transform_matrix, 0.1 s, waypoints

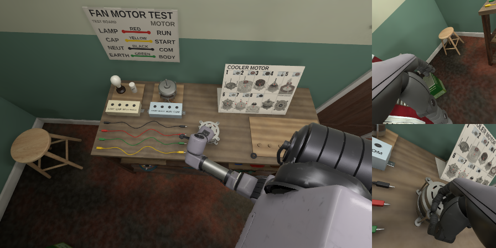R 300 -370 74, 1 0 -100, 4 -100 0, 0, tips 15 35 108, 21 54 110, 5 45 63, -12 42 56, -28 39 51. L 265 414 197, 0 0 -100, -99 -14 0, 96, tips 15 12 123, 26 -105 124, 5 -106 125, -16 -106 122, -40 -102 103. Base. Head -57 65. Camera 193 -51 953, 23 -35 -91, -84 -54 0
right matrix: 0.999 0.039 0.013 0.300 0.039 -0.999 0.005 -0.370 0.013 -0.004 -1.000 0.074; gripper: 0.000; thumb: 0.015 0.035 0.108; index: 0.021 0.054 0.110; middle: 0.005 0.045 0.063; ring: -0.012 0.042 0.056; little: -0.028 0.039 0.051
left matrix: 0.140 -0.990 -0.003 0.265 -0.990 -0.140 0.002 0.414 -0.002 0.003 -1.000 0.197; gripper: 0.096; thumb: 0.015 0.012 0.123; index: 0.026 -0.105 0.124; middle: 0.005 -0.106 0.125; ring: -0.016 -0.106 0.122; little: -0.040 -0.102 0.103
base: 0.000 0.000 0.000
head: -0.995 1.134

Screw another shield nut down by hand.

right matrix: 0.967 -0.255 0.006 0.301 -0.255 -0.967 -0.003 -0.368 0.007 0.001 -1.000 0.075; gripper: 0.001; thumb: 0.016 0.037 0.107; index: 0.021 0.052 0.109; ring: -0.012 0.042 0.057; little: -0.027 0.039 0.051
left matrix: 0.135 -0.991 0.000 0.265 -0.991 -0.135 -0.006 0.414 0.006 0.001 -1.000 0.198
